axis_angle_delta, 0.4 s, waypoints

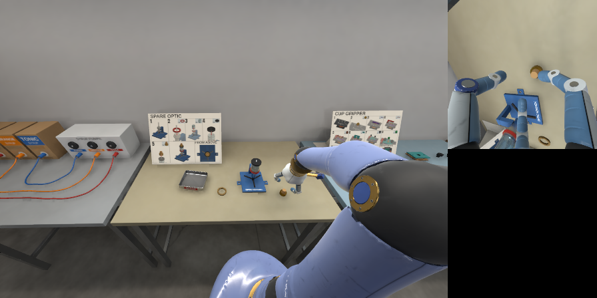R 463 -160 945, 37 -15 -92, -64 68 -37, 62, tips 0 -39 146, 34 19 146, -34 20 146. Base. Camera 26 148 1492, 78 -2 -63, -3 -100 0

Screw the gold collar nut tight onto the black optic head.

position: 0.0 0.2 -2.0; rotation: -0.32 0.32 0.89 4.4; gripper: 6.2; thumb: 0.0 0.0 0.0; index: 0.0 0.0 0.0; middle: 0.0 -0.1 0.0
